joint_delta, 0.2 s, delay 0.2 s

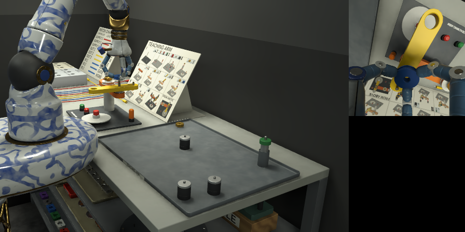R joints -27 28 18 96 -9 58 -36, 416 314 174, -2 0 -100, 10 99 0, 36, tips 0 -26 132, 23 13 132, -22 13 132. Torso joints 590. Base. Camera -82 -987 499, 47 82 -32, 87 -49 3

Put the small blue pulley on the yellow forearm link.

R499511499504498488501485t500508496i489494494m511494494 B500500500
